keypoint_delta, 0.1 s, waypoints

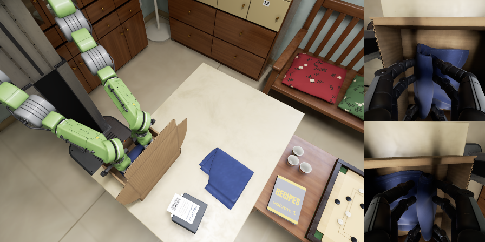R -296 940 323, -10 99 12, -78 -16 60, 34, tips 18 -26 147, 18 24 147, -18 24 146, -18 -25 146. L -217 940 433, -15 99 7, 78 16 -60, 34, tips 19 26 146, 18 -24 146, -18 -23 146, -18 25 146. Base. Camera 995, -2 86 51, 100 2 0

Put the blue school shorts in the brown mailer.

R502493499507501494492499503t500497500i500506500m500505500r500496500 L503493499504502494491498503t500502500i500495500m500494500r500503500 B500499500
